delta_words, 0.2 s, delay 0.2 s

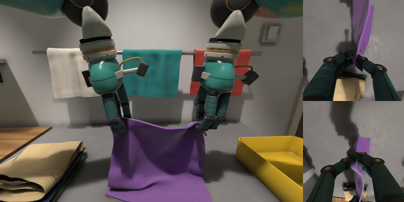R 123 131 280, -7 99 13, 4 14 -99, 0, tips 0 -5 143, 12 2 144, -12 9 146. L -68 129 270, 17 97 15, 6 14 -99, 0, tips 0 10 146, 12 -6 148, -12 -6 147. Base. Head -3 15. Camera 1084, 0 26 97, 100 0 0

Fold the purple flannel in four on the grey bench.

R left 1 down 32 away 32 tipaway 2 tipright 1t500510495i500496498m500489496 L left 2 down 32 away 33 tipaway 2t500482491i500514493m500512494 B500500500
